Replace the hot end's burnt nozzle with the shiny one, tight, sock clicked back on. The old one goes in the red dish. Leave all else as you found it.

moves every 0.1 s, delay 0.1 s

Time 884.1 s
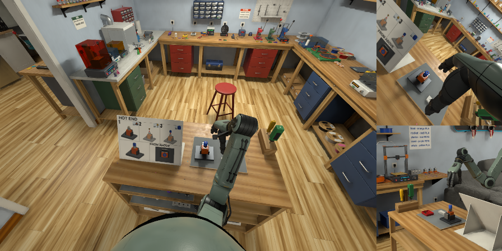C546 R537648368500600497482503598116t519487647i531625649m509625650r487548579e521656287

hold
hold
hold
hold
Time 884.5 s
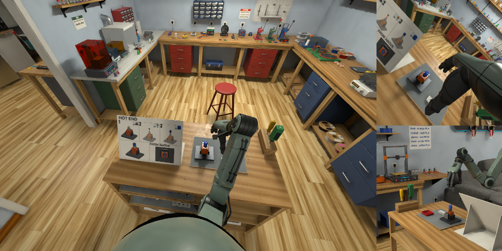C546 R537648368500600497482503598116t519487647i531625649m509625650r487548579e521656287

hold
hold
hold
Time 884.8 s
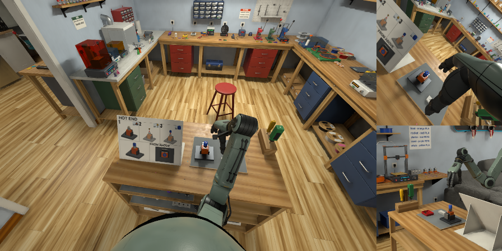C546 R537648368500600497482503598116t519487647i531625649m509625650r487548579e521656287

hold
hold
hold
hold
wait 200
done
